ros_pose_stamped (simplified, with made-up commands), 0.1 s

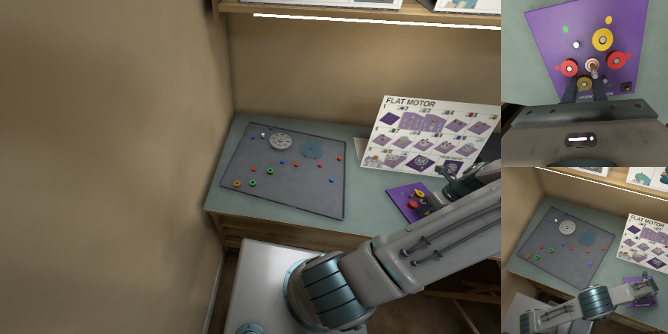R 390 -417 28, 0 0 -100, 32 -95 0, 27. Base. Camera -4 163 683, 59 11 -80, 18 -98 0
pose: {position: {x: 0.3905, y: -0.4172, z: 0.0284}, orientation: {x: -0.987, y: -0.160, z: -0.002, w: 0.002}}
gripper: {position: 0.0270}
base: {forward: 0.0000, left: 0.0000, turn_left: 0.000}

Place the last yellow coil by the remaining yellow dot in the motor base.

pose: {position: {x: 0.3904, y: -0.4173, z: 0.0284}, orientation: {x: -0.987, y: -0.160, z: -0.002, w: 0.002}}
gripper: {position: 0.0420}
base: {forward: -0.0001, left: 0.0000, turn_left: 0.000}
